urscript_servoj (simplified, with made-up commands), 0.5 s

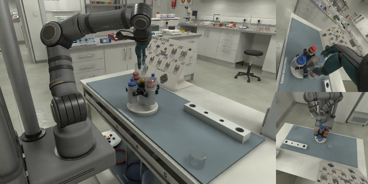R joints -89 40 -132 110 66 99 -88, 371 30 242, -1 0 -100, 67 74 -1, 43, tips 13 12 105, 18 67 105, 4 68 105. Torso joints 501. Base. Camera -66 -589 462, 51 75 -42, 83 -56 1
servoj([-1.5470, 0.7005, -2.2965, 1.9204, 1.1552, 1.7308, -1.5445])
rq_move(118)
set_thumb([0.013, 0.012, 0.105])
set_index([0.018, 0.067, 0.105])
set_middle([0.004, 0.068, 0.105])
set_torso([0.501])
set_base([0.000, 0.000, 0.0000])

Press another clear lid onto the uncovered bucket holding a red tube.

servoj([-1.6339, 0.8551, -2.1444, 1.9347, 1.3254, 1.5788, -1.3236])
rq_move(164)
set_thumb([0.013, 0.032, 0.101])
set_index([0.017, 0.053, 0.103])
set_middle([0.004, 0.061, 0.104])
